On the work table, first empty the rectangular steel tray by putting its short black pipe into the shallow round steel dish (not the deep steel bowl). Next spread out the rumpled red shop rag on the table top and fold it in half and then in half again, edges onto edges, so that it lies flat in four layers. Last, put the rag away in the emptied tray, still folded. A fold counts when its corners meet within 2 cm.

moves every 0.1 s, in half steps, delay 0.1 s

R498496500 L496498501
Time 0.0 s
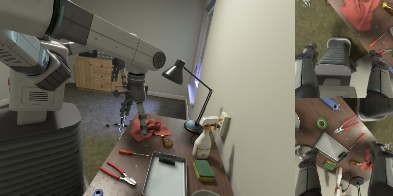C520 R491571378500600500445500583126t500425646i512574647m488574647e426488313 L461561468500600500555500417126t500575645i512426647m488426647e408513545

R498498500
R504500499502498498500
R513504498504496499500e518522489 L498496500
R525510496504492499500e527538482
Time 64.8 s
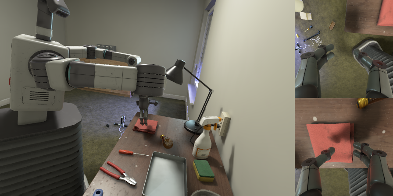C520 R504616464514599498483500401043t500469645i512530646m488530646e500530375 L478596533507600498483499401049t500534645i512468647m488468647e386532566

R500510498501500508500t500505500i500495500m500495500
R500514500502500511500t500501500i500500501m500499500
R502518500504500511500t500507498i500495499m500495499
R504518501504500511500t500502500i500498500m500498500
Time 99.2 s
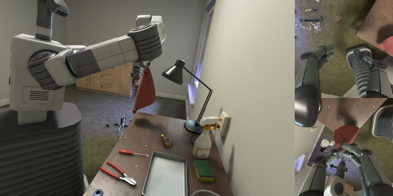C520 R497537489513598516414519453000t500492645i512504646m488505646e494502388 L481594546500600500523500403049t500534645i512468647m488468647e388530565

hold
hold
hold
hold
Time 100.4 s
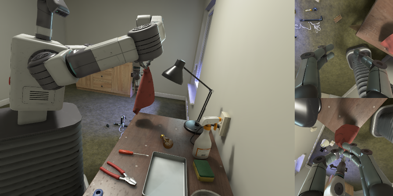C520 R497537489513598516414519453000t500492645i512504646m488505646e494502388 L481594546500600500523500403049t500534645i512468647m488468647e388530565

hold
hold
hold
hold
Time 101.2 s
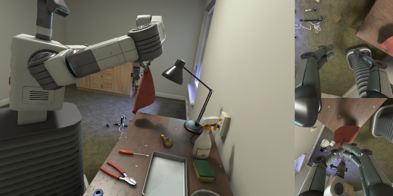C520 R497537489513598516414519453000t500492645i512504646m488505646e494502388 L481594546500600500523500403049t500534645i512468647m488468647e388530565

hold
hold
hold
hold
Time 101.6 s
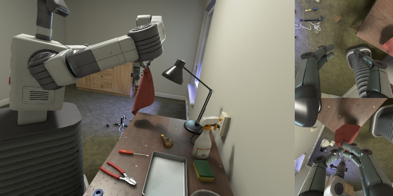C520 R497537489513598516414519453000t500492645i512504646m488505646e494502388 L481594546500600500523500403049t500534645i512468647m488468647e388530565

hold
hold
hold
hold
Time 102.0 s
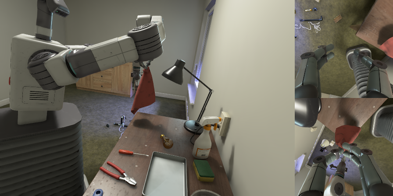C520 R497537489513598516414519453000t500492645i512504646m488505646e494502388 L481594546500600500523500403049t500534645i512468647m488468647e388530565

hold
hold
hold
hold
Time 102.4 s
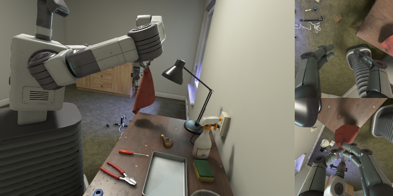C520 R497537489513598516414519453000t500492645i512504646m488505646e494502388 L481594546500600500523500403049t500534645i512468647m488468647e388530565

hold
hold
hold
hold
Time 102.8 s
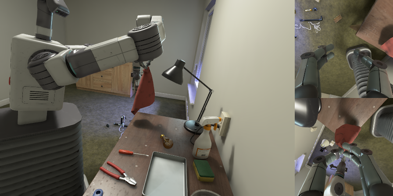C520 R497537489513598516414519453000t500492645i512504646m488505646e494502388 L481594546500600500523500403049t500534645i512468647m488468647e388530565

hold
hold
hold
hold
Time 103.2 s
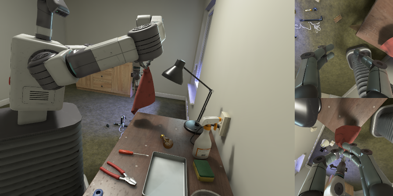C520 R497537489513598516414519453000t500492645i512504646m488505646e494502388 L481594546500600500523500403049t500534645i512468647m488468647e388530565

hold
hold
hold
hold
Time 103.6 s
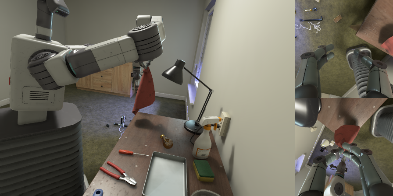C520 R497537489513598516414519453000t500492645i512504646m488505646e494502388 L481594546500600500523500403049t500534645i512468647m488468647e388530565

hold
hold
hold
hold
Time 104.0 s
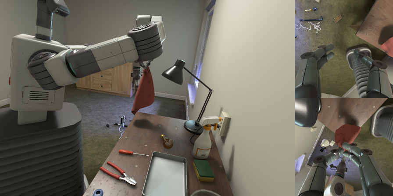C520 R497537489513598516414519453000t500492645i512504646m488505646e494502388 L481594546500600500523500403049t500534645i512468647m488468647e388530565

hold
hold
hold
hold
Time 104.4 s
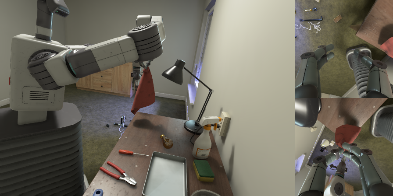C520 R497537489513598516414519453000t500492645i512504646m488505646e494502388 L481594546500600500523500403049t500534645i512468647m488468647e388530565

hold
hold
hold
hold
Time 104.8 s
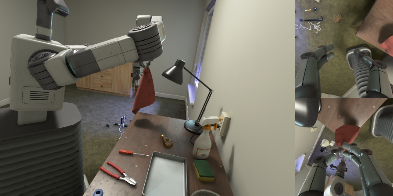C520 R497537489513598516414519453000t500492645i512504646m488505646e494502388 L481594546500600500523500403049t500534645i512468647m488468647e388530565

hold
hold
hold
hold
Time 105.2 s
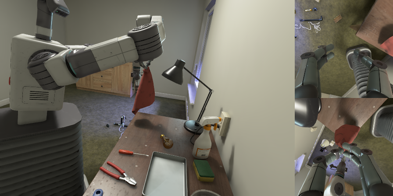C520 R497537489513598516414519453000t500492645i512504646m488505646e494502388 L481594546500600500523500403049t500534645i512468647m488468647e388530565

hold
hold
hold
hold
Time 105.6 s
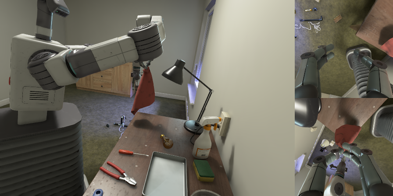C520 R497537489513598516414519453000t500492645i512504646m488505646e494502388 L481594546500600500523500403049t500534645i512468647m488468647e388530565

hold
hold
hold
hold
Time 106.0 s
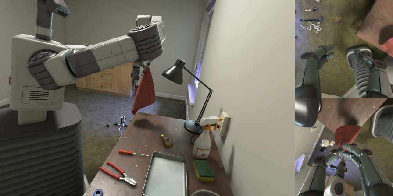C520 R497537489513598516414519453000t500492645i512504646m488505646e494502388 L481594546500600500523500403049t500534645i512468647m488468647e388530565

hold
hold
hold
hold
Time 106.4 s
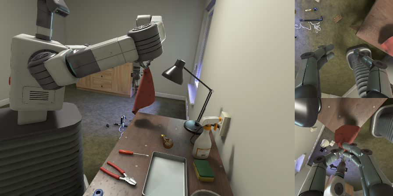C520 R497537489513598516414519453000t500492645i512504646m488505646e494502388 L481594546500600500523500403049t500534645i512468647m488468647e388530565

hold
hold
hold
hold
hold
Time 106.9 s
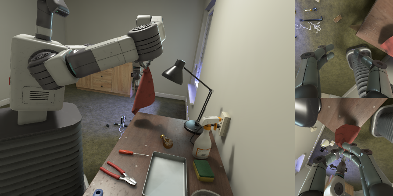C520 R497537489513598516414519453000t500492645i512504646m488505646e494502388 L481594546500600500523500403049t500534645i512468647m488468647e388530565

hold
hold
hold
R497498495 L500496498500498502500t500498500i500502500m500502500
R495496493502496500500 L501492494498494502500t500495500i500505500m500505500
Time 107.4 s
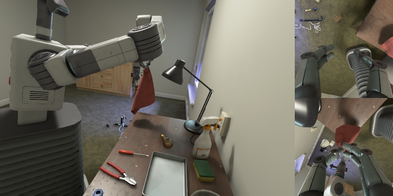C520 R497537489513598516414519453000t500492645i512504646m488505646e494502388 L481594546500600500523500403049t500534645i512468647m488468647e388530565

R494496489502490500500 L504490489493488503500m500505500
R493496485500486500500 L506486487489482504500t500495500i500504500m500505500
R492496478500482500500 L507484481486476508500t500493499i500505499m500505499
R490496474500480500500 L510482477484472509500t500498500i500501500m500502500
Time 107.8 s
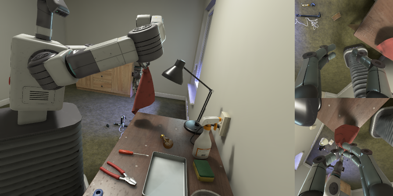C520 R496537486511598517417519447000t500492645i512504646m488505646e495503384 L482592543497600494533495406038t500528645i512473647m488473647e391530563

R491494472500476500500e500502476 L513480474484470509500
R489494472500476500500e499502480 L513478474482470509500
R488494474500476500500 L510478475482470509500
R488496474500474500500 L510480475482468511500
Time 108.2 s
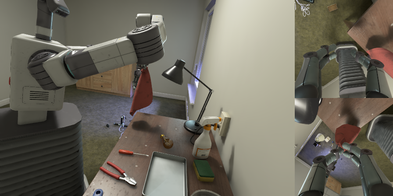C520 R495537482509598519426519436000t500492645i512504646m488504646e495503380 L485589539494598483551488415035t500526645i512474646m488474647e394531561

R488494474500474500500 L510480475482468511500
R487494471500476500500 L511482473482468511500
R488494474500476500500 L511482471482470513500
R488496476498476500500 L512482468481472515500
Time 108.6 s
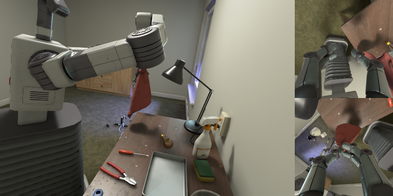C520 R492536475505598521441519422000t500492645i512504646m488504646e495506373 L488584532491594466572482433035t500527645i512474647m488474647e399534557

R490498478498476500500 L512486466481474517500
R488496478500476500500 L512488464478474521500
R488496478500476500500 L512490464478476521500
R490496476500476500500 L513490462480476521500
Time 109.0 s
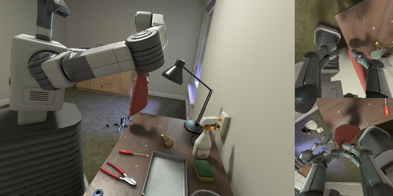C520 R491536471502598521453519414000t500492645i512504646m488504646e495508370 L490582526488587453584484448035t500527645i512474647m488474647e403536553

R490498478500476500500 L511490461480478521500
R489498480500478500500 L511490461480478521500
R489496480500478502500 L510490463480478521500
R489496482500478502500 L510492465480478519500
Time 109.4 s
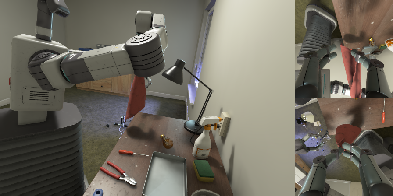C520 R489536466498598521470519406000t500492645i512504646m488504646e495510365 L494580517484576437594493467035t500527645i512474647m488474647e409541546

R491496484500480500500 L507492471483480517500
R490498486500484498500 L504494474485484514500
R492496490500490500500 L501494484490490508500
R493496493500494500500 L500494488493494505500
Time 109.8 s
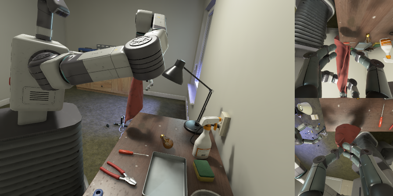C520 R487536463495598520482519404000t500492645i512504646m488504646e495511363 L496579511484567427598501479035t500527645i512474647m488474647e411544544

L497496493497496504500
R496498499500498500500 L496498497
hold
hold
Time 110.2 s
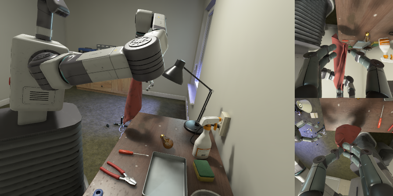C520 R487536462494598520484519403000t500492645i512504646m488504646e495512363 L497579510485564425598503483035t500527645i512474647m488474647e411545543

hold
hold
L494496499
R496496501
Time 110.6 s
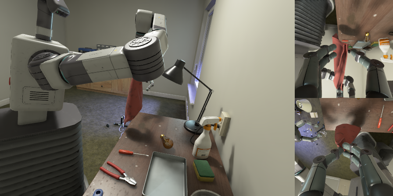C520 R487536462494598520485519403000t500492645i512504646m488504646e495512363 L497579510485564425598503482035t500527645i512474647m488474647e411545543

hold
L494498501
hold
hold
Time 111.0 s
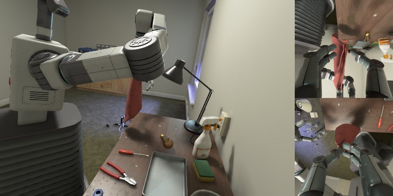C520 R487536462494598520485519403000t500492645i512504646m488504646e495512363 L497579510485564425598503482035t500527645i512474647m488474647e411545543

hold
hold
hold
hold
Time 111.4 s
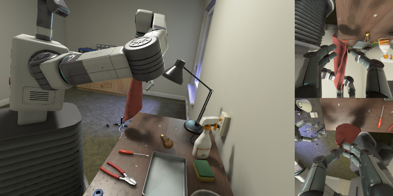C520 R487536462494598520485519403000t500492645i512504646m488504646e495512363 L497579510485564425598503482035t500527645i512474647m488474647e411545543

L496496499
hold
hold
hold
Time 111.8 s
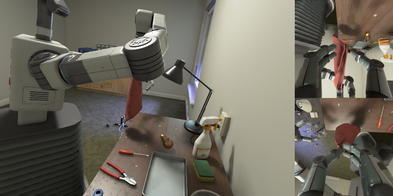C520 R487536462494598520485519403000t500492645i512504646m488504646e495512363 L497579510485564425598503482035t500527645i512474647m488474647e411545543

hold
hold
hold
hold
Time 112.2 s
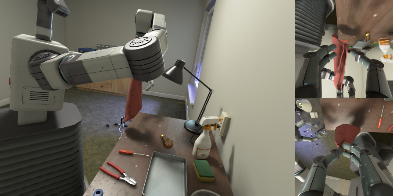C520 R487536462494598520485519403000t500492645i512504646m488504646e495512363 L497579510485564425598503482035t500527645i512474647m488474647e411545543

hold
hold
hold
hold
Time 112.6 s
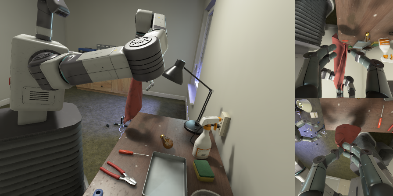C520 R487536462494598520485519403000t500492645i512504646m488504646e495512363 L497579510485564425598503482035t500527645i512474647m488474647e411545543

hold
hold
hold
hold
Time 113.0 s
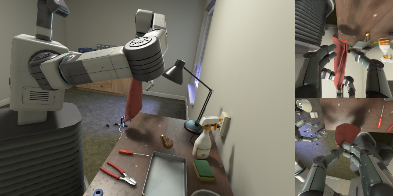C520 R487536462494598520485519403000t500492645i512504646m488504646e495512363 L497579510485564425598503482035t500527645i512474647m488474647e411545543

hold
hold
hold
hold
